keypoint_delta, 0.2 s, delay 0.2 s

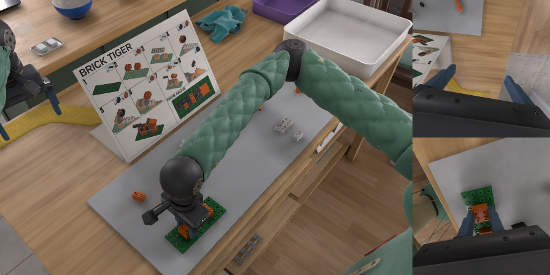R -60 797 429, 0 100 0, -73 0 68, 31. L -402 563 569, 0 100 0, -76 0 -64, 110. Camera 829, -1 74 67, 100 2 0

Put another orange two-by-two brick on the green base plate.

R498503500491501510508501491 L500500500
